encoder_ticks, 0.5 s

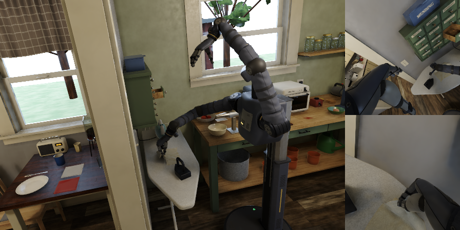R joints 62 44 -68 89 46 -62 42, 643 -227 969, 0 0 -100, 100 9 0, 0, tips 15 42 125, 16 55 126, 6 45 63, -10 43 56, -22 42 51. L joints 163 -6 -100 39 124 -109 48, 370 -50 1605, 0 0 -100, -100 0 0, 96, tips 15 12 123, 21 -106 124, 4 -106 125, -13 -107 122, -28 -104 102. Torso joints 775. Camera 763 1162 1794, -14 -92 -36, -98 19 -10
2752,2549,1273,3065,2574,1341,2525,0,15,42,125,16,55,126,6,45,63,-10,43,56,-22,42,51,3902,1977,914,2491,3454,806,2594,96,15,12,123,21,-106,124,4,-106,125,-13,-107,122,-28,-104,102,775

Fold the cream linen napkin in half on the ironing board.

2695,2522,1256,3159,2396,1164,2873,0,16,55,120,19,38,120,6,45,63,-10,42,56,-22,42,51,3902,1972,914,2482,3453,803,2590,96,15,12,123,21,-106,124,4,-106,125,-13,-107,122,-28,-104,102,774
